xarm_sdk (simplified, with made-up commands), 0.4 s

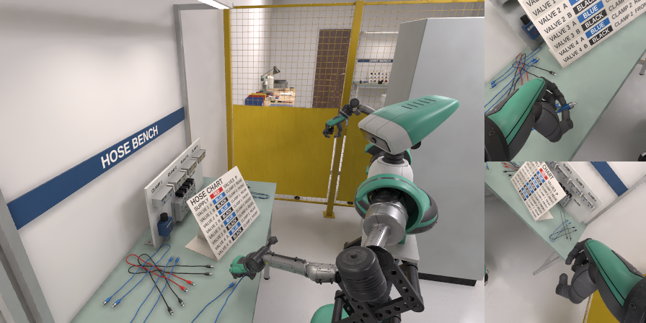R 289 -481 382, 0 0 -100, 91 42 0, 10, tips 17 29 106, 17 65 108, 6 43 74, -10 40 66, -22 39 60. L 455 342 53, -5 -20 -98, -97 23 0, 1, tips 18 -35 105, 19 -57 107, 6 -45 63, -10 -43 55, -22 -42 51. Base. Camera 128 1072 886, 39 -83 -40, -91 -42 -1
right.set_servo_cartesian([289.2, -481.1, 381.7, -180.0, -0.1, 114.9])
right.set_gripper_position(91)
right.move_thumb(17.3, 28.9, 106.4)
right.move_index(17.5, 65.0, 107.5)
right.move_middle(6.3, 43.5, 74.4)
right.move_ring(-9.9, 40.2, 66.4)
right.move_little(-21.6, 38.9, 59.8)
left.set_servo_cartesian([454.5, 342.0, 53.2, 179.8, -12.0, -103.4])
left.set_gripper_position(9)
left.move_thumb(17.6, -35.0, 105.2)
left.move_index(18.6, -56.9, 106.7)
left.move_middle(6.2, -45.2, 62.6)
left.move_ring(-9.9, -42.9, 55.4)
left.move_little(-21.8, -41.9, 50.6)
base.move(0.0, 0.0, 0.0)

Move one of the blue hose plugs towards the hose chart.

right.set_servo_cartesian([289.2, -481.3, 381.6, -180.0, -0.1, 114.9])
right.set_gripper_position(92)
right.move_thumb(17.4, 28.9, 106.4)
right.move_index(17.5, 65.3, 107.4)
right.move_middle(6.2, 43.5, 74.8)
right.move_ring(-10.4, 40.2, 66.3)
right.move_little(-21.2, 39.0, 59.4)
left.set_servo_cartesian([478.7, 246.6, 49.5, 179.6, -12.0, -94.0])
left.set_gripper_position(0)
left.move_thumb(17.6, -43.0, 102.2)
left.move_index(20.6, -46.9, 99.6)
left.move_middle(6.2, -45.2, 62.8)
left.move_ring(-10.2, -43.6, 55.6)
left.move_little(-22.2, -41.7, 51.1)
